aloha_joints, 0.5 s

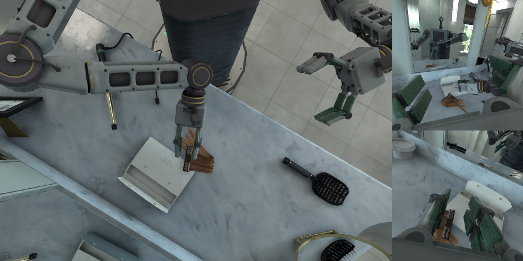R joints 100 44 -121 129 -157 93 121, 566 -189 142, 82 -32 -47, -38 -92 -4, 38. L joints 26 28 -2 120 -80 69 -9, 529 106 382, 24 -97 -7, -88 -25 41, 112. Torso joints 385. Camera 590 -168 944, -9 3 -100, 25 97 0
[0.452, 0.497, -0.041, 2.093, -1.402, 1.211, -0.155, 1.00, 1.750, 0.759, -2.105, 2.259, -2.747, 1.631, 2.110, 0.34, 0.385]

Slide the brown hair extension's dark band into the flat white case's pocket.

[0.451, 0.497, -0.040, 2.094, -1.401, 1.211, -0.156, 1.00, 1.645, 0.692, -2.164, 2.177, -2.836, 1.647, 2.209, 0.35, 0.385]
